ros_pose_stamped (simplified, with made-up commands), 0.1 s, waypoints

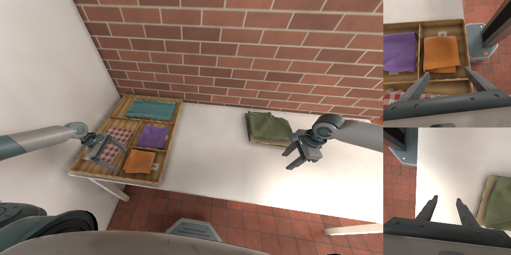R 497 -408 961, 0 0 -100, 100 0 0, 60. L 430 453 878, 0 -41 -91, -100 -8 4, 112. Base. Head 8 50. Camera 131 11 1579, 63 9 -77, 14 -99 0
right_pose: {position: {x: 0.4971, y: -0.4076, z: 0.9612}, orientation: {x: 0.708, y: 0.706, z: 0.000, w: 0.001}}
right_gripper: {position: 0.0600}
left_pose: {position: {x: 0.4301, y: 0.4532, z: 0.8778}, orientation: {x: 0.720, y: -0.662, z: 0.139, w: 0.154}}
left_gripper: {position: 0.1121}
base: {forward: 0.0000, left: 0.0000, turn_left: 0.000}
head: {pan: 0.138, tilt: 0.872}

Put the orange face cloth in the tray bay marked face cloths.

right_pose: {position: {x: 0.4972, y: -0.4076, z: 0.9612}, orientation: {x: 0.709, y: 0.705, z: 0.000, w: 0.003}}
left_pose: {position: {x: 0.4267, y: 0.4496, z: 0.8778}, orientation: {x: 0.722, y: -0.660, z: 0.138, w: 0.153}}
base: {forward: 0.0005, left: 0.0000, turn_left: 0.000}
head: {pan: 0.129, tilt: 0.871}
